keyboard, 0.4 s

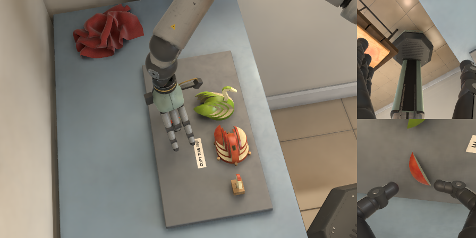R -117 1228 807, 0 100 0, 37 0 -93, 47, tips 0 -34 131, 23 103 129, 0 31 132, -23 101 131. L 308 937 271, 0 100 0, -82 0 57, 126, tips 0 76 145, 23 -74 147, 0 -74 147, -23 -74 147. Base. Camera 1270, -6 84 54, 100 8 0

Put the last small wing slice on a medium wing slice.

R> f3 s6 k1 q13 x15 thumb 0 4 0 middle 0 -7 1
